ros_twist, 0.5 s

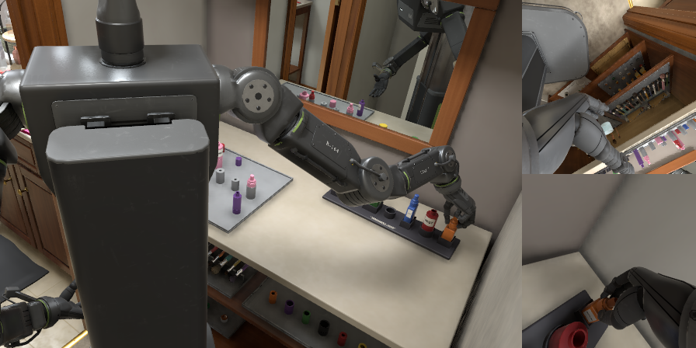R 76 -807 907, 1 1 -100, -59 -81 -1, 15, tips 11 25 104, 21 52 105, 4 53 105, -9 36 47, -18 35 43. L 146 115 815, 64 -73 22, -5 25 97, 81, tips 13 10 103, 18 -89 104, 3 -90 105, -11 -90 102, -24 -88 86. Base. Camera -620 -2 1621, 78 -28 -56, -28 -96 8

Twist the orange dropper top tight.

right_twist: {linear: {x: -0.002, y: -0.001, z: 0.001}, angular: {x: 0.00, y: 0.01, z: -0.38}}
right_gripper: {position: 0.001}
right_thumb: {thumb_x: 0.002, thumb_y: 0.001, thumb_z: 0.000}
right_index: {index_x: 0.000, index_y: 0.000, index_z: 0.000}
right_middle: {middle_x: 0.000, middle_y: 0.000, middle_z: 0.000}
right_ring: {ring_x: 0.000, ring_y: 0.000, ring_z: 0.000}
right_little: {little_x: 0.000, little_y: 0.000, little_z: 0.000}
left_twist: {linear: {x: 0.001, y: 0.000, z: 0.000}, angular: {x: 0.00, y: 0.00, z: 0.00}}
left_gripper: {position: 0.081}
left_thumb: {thumb_x: 0.000, thumb_y: 0.000, thumb_z: 0.000}
left_index: {index_x: 0.000, index_y: 0.000, index_z: 0.000}
left_middle: {middle_x: 0.000, middle_y: 0.000, middle_z: 0.000}
left_ring: {ring_x: 0.000, ring_y: 0.000, ring_z: 0.000}
left_little: {little_x: 0.000, little_y: 0.000, little_z: 0.000}
cmd_vel: {linear: {x: 0.000, y: 0.000}, angular: {z: 0.000}}
